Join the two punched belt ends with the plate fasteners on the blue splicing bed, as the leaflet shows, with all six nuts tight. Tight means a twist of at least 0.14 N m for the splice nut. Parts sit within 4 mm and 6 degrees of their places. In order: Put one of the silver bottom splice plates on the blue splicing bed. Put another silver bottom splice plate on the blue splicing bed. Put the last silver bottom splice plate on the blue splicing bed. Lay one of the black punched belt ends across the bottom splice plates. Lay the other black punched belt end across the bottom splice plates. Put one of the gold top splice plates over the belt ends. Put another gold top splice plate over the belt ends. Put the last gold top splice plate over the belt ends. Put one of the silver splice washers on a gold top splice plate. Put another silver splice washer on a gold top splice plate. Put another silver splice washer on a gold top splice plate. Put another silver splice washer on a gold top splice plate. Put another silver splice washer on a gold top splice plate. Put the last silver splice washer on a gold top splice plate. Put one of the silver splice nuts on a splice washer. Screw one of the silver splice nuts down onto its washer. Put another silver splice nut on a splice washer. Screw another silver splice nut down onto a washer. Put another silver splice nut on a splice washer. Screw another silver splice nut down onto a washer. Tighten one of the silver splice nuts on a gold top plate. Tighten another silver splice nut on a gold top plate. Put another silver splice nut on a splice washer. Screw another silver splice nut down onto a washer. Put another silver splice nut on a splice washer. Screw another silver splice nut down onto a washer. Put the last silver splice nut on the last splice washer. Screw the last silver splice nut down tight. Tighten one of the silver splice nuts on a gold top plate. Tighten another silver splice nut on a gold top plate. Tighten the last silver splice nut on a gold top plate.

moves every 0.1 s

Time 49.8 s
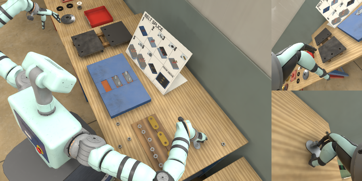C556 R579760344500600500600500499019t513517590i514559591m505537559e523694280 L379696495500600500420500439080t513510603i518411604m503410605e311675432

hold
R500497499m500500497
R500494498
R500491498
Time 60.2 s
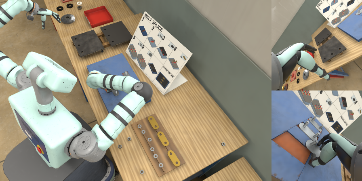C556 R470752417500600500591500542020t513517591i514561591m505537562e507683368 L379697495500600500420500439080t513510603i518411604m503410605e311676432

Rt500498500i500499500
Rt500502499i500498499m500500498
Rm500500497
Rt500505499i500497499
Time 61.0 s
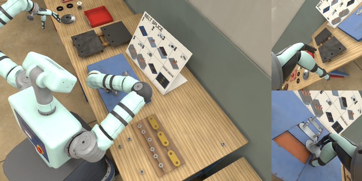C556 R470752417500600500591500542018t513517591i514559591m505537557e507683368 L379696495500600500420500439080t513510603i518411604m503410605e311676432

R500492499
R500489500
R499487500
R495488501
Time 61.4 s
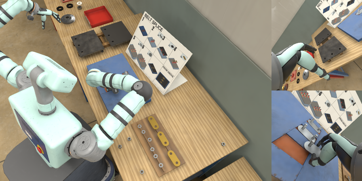C556 R470749418500600500591501542018t514518591i514559592m505537555e506680368 L379697495500600500420500439080t513510603i518411604m503410605e311676432

R492492504
R490495506500499500500
R489497506
R488498506500499500500
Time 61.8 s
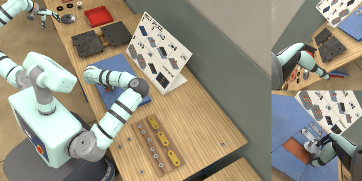C556 R465747420500600499590501543018t514518591i514559592m505537555e503679371 L379697495500600500420500439080t513510603i518411604m503410605e311676432

R489498506i501495497m500501499
R489498506501499500500e491506509
R489499506
R490499505500499500500
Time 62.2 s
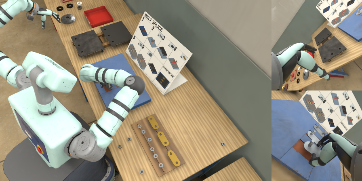C556 R461747423500600500590500544018t514518591i514559591m505538554e498680374 L379696495500600500420500439080t513510603i518411604m503410605e311676432

R491499504500499500500
R493498503
R495498501
R498498500
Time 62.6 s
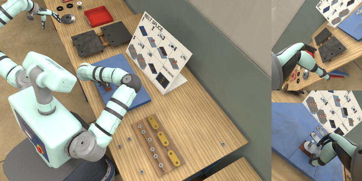C556 R457747426500600499590500545018t514518591i514559591m505538554e495680376 L379697495500600500420500439080t513510603i518411604m503410605e311676432

hold
hold
hold
hold
R500502498500499500500
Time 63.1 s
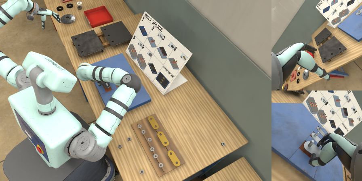C556 R457747426500600500589500545018t514518591i514559591m505538554e495680376 L379696495500600500420500439080t513510603i518411604m503410605e311676432

R500505498
R500507498
R501507499
R501505499
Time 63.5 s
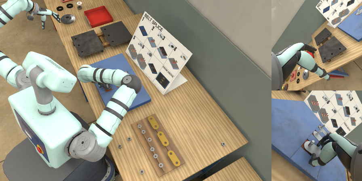C556 R457751426500600499589500545018t514518591i514559591m505538554e496682377 L379697495500600500420500439080t513510603i518411604m503410605e311676432

R500503499
hold
hold
hold
R500499498t500501499i501498499
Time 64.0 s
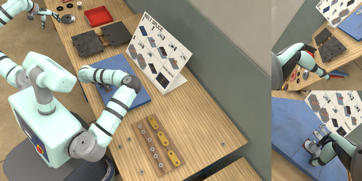C556 R457752426500600499589500545018t514518591i514559591m505538554e496683377 L379696495500600500420500439080t513510603i518411604m503410605e311676432

Rt500499500i500499500
Ri500501500
Rt499498500i499502500
Rt499495500i499506500m500499502
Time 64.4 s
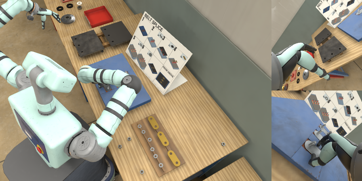C556 R457752426500600499589500545020t514517591i514560591m505538554e496683377 L379696495500600500420500439080t513510603i518411604m503410605e311676432

Rt499494500i499508500m500499504
Rm500500505
Rm500500505
Rm500500504
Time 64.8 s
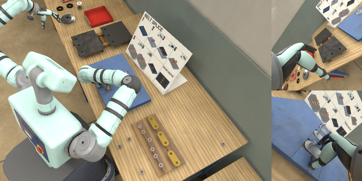C556 R457752426500600499589500545029t513511591i513567591m505537559e496683377 L379697495500600500420500439080t513510603i518411604m503410605e311676432

hold
hold
Rm500500501
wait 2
R500492499
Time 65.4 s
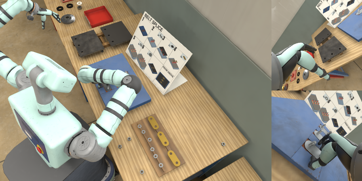C556 R457752426500600499589500545029t513511591i513568591m505537562e496683377 L379697495500600500420500439080t513510603i518411604m503410605e311676432

R500484499e502495497
R500479498
R501476498
R500474499
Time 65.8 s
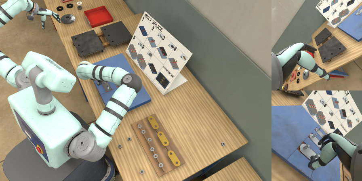C556 R457744426500600500589500545029t513511591i513568591m505537562e496678375 L379697495500600500420500439080t513510603i518411604m503410605e311675432

R499474499
R500478499
R500483499
R500490498
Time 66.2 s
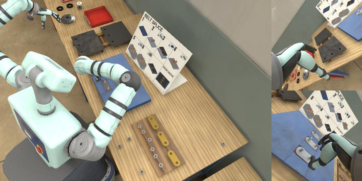C556 R457734426500600500589500545029t513511591i513568591m505537562e495672373 L379697495500600500420500439080t513510603i518411604m503410605e311675432

hold
R500498499
hold
hold
Rt501499503i500503505m500500504
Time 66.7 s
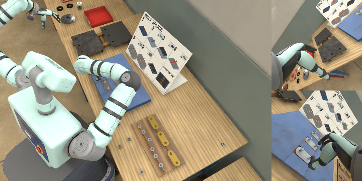C556 R457734426500600499589500545029t513511591i513568591m505537562e495671373 L379697495500600500420500439080t513510603i518411604m503410605e311675432

Rt502494509i501509511m499501517
Rt503486512i502516512m498519535
Rt498483509i503515508m498546537
Rt499486504i504511502m499546525
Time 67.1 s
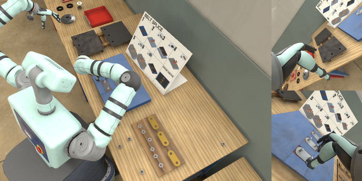C556 R457734426500600499589500545049t515501602i514581603m504544589e495671373 L379696495500600500420500439080t513510603i518411604m503410605e311675432

Rt499492500i503505500m500535508
Rt500496500m500517500
hold
hold
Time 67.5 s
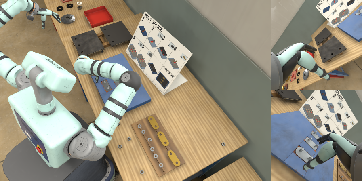C556 R457734426500600499589500545081t513490603i517589604m503588605e495671373 L379696495500600500420500439080t513510603i518411604m503410605e311675432

Rm500501500
hold
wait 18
R503499496t500508501i500491501m500495500 L504501491499505502500t500496501i500504501m500504500
R505499493500501501500t500514501i500485501m500489500 L508504482498512504500t500490501i500510501m500510500
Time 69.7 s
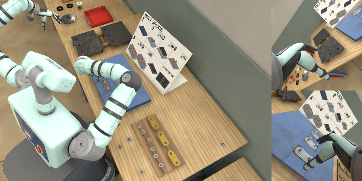C556 R458734425500600499589501545079t513494604i517584605m503587605e495671372 L380697493498600499417498444080t513508604i518414605m503413605e311675432

R507499491499503503500t500515501i500485501m500487500 L512507474497517506500t500489501i500512501m500512500
R508500491499503503500t500512500i500487500m500487500 L514509469496521508500t500487500i500512500m500512500
R509500490499503503500t499512500i500489500m500488500e506495492 L513511466496525510500t500489500i500511500m500512500
R510500488499504503500t499506500i500495500m500488500 L512511465496528511500t500489500i500511500m500512500
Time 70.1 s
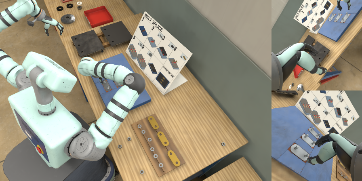C556 R461735422495600498591505541050t513508605i517569605m503573605e499670369 L384702481486599497406486470056t513495605i518427606m504426605e313676435

R511499487498504503500t500505500i500496500m500495500 L510511467497529512500t500495500i500502500m500502500
R513499487498504504500t500499500i501500500 L507510471499529512500t501485498i500508499m500504499
R514500485498505504500t500504500i500497500 L506509476500529512500t500497500i500503500m500504500
R514500483498505505500t500501500i500499500m500498500 L505509481501529512500t500493499i500506499
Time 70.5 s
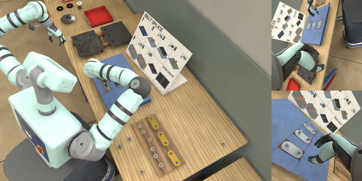C556 R467735415489599496593512534042t513512605i518565605m503567605e504669364 L388707468467594507408466518036t513484604i518436605m504434605e317677441

R515500483498505505500t500502500m500499500 L504508486503530512500t501484497i500513498m500509499
R516499483498506505500t500506500i500496500m500497500 L505507490505530512500t500502500i500499500m500501500
R517499482498507506500t500501500i500499500m500499500e518506481 L507506495506529511500
R517499482498507506500m500499500e518508480 L509505499507528510500
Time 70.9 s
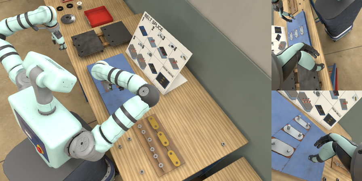C556 R474735408479598495595521525036t513516605i518563605m503565605e512670355 L390711467460586532432449552033t513483604i518437605m504436605e324678449

R516499482498506506500i500502500 L513504501508529509500
R516499483498506506500 L516504504509529508500e525505519
R517497484499507506500 L519501508510529507500
R517498483499507507500 L522501509511529506500
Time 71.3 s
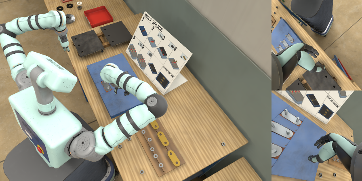C556 R481735401469595496594531515038t512514605i518565605m503565605e519671345 L398713471471575559466434567037t513486604i518435605m504436605e334680457

R517498482499507507500 L528501511512529505500
R518498483499507507500 L534500511511529503500
R518498484499507507500 L539501503508529501500
R518497484499508507500 L542503495504530500500
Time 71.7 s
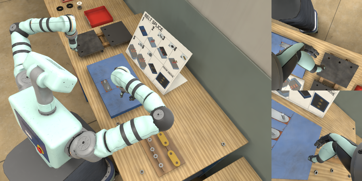C556 R489735395459591499591542504038t512514605i518565605m503565605e524673332 L415713474499565576499424565037t513486604i518435605m504436605e347684464

R518497484499508508500 L543504489502530500500
R518496486500508508500 L544505485501530499500
R519495486500508507500 L544505483500530499500
R519494487500508507500 L543505482500530499500
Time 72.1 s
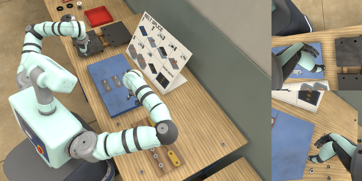C556 R497733389448585504585552493038t512514605i518565605m503565605e527675320 L436716468533564569528423558037t513486604i518435605m504436605e363690469

R519494488501508508500 L542505480500530499500
R519494488501508508500 L542505479500530500500e541525502
R520493489501508508500 L541504477500530500500
R520493490502508508500 L539505476500530499500e536519496
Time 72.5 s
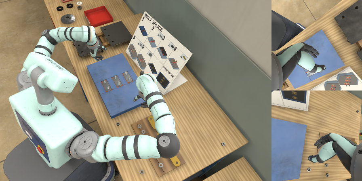C556 R506731384438578513576563484038t512514605i518565605m503565605e527677309 L456719458560565546552424539037t513486604i518435605m504436605e380700470

R518493490502508507500 L537505475500530499500
R517493492502507506500 L536504474500530499500
R516494494502506506500 L536504473500531499500
R514494495501506505500 L536504472500532499500e534517486
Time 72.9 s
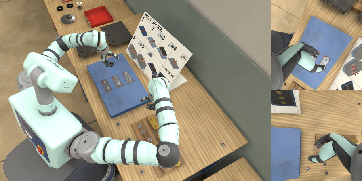C556 R514728381433571522567571478038t512514605i518565605m503565605e526678302 L473722446575565513564424512037t513486604i518435605m504436605e396707466

R512494496501505504500 L534504471500531499500e533515484
R511494496502504504500 L530504470500530499500e532517483
R509495496502504503500 L525505473500526499500e526512485
R507496496501504503500 L520504478500522499500e519508487
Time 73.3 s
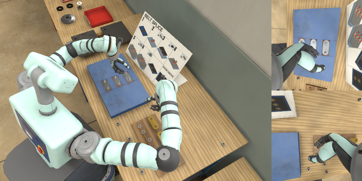C556 R519726380430566528561575476038t512514605i518565605m503565605e526679299 L487725432574565481563424484037t513486604i518435605m504436605e410712460

R504496497500503502500 L513501484500517499500
R503496498500502501500 L508500489500512499500
R501497499501501501500 L503500495500506499500
hold
